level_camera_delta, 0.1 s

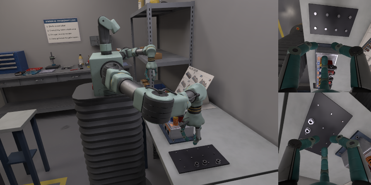R 226 513 720, 0 100 0, -18 -1 98, 30, tips 0 -23 146, 20 12 147, -20 11 147. L 86 403 1452, 0 100 0, 71 0 71, 38, tips 0 27 147, 24 -14 147, -23 -13 147. Base. Camera 625, -2 34 94, 100 6 0

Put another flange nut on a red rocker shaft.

R505534452499494499499t500499500i500500500m500500500 L500500500i500500500m500501499 B500500500
